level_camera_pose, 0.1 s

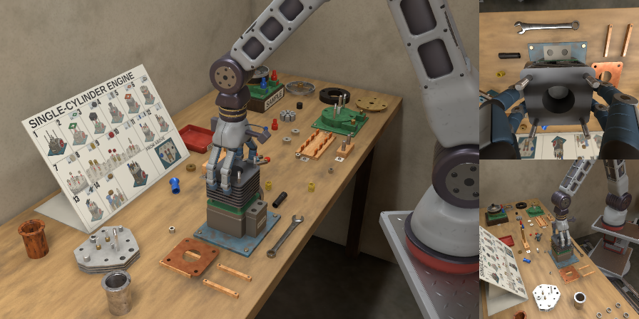R -15 615 945, -1 100 -1, -50 -1 -86, 89, tips 18 -54 147, 18 52 147, -18 52 147, -18 -54 147. Base. Camera 761, 0 52 86, 100 0 0
R496654486499600499450499414089t500500500i500500500m500500500r500500500 B500500500

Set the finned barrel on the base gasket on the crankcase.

R496657487499600500450499414074t500531497i500453491m500454491r500548492
